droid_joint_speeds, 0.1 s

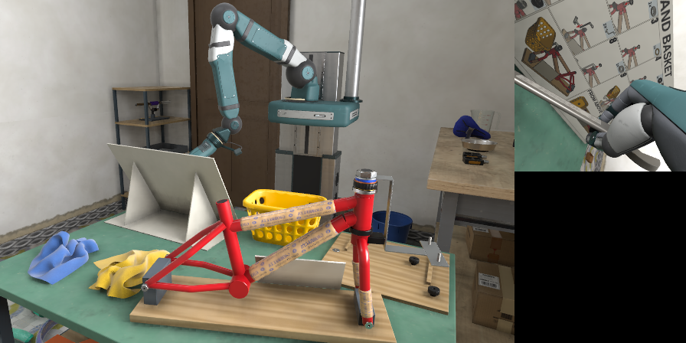R joints 46 54 136 -58 -42, 347 -311 874, -8 -50 -86, 97 -23 4, 0, tips 15 39 123, 18 50 123, 6 45 63. Torso joints 757. Base. Camera 1447 428 1234, -89 -38 -26, -40 92 2

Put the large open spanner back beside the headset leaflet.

[0.15, 0.30, -0.20, -0.18, -0.11, 1.00, 0.000, 0.000, 0.000, 0.000, 0.000, 0.000, 0.000, 0.000, 0.000, 0.000, 0.000, 0.000, 0.00]
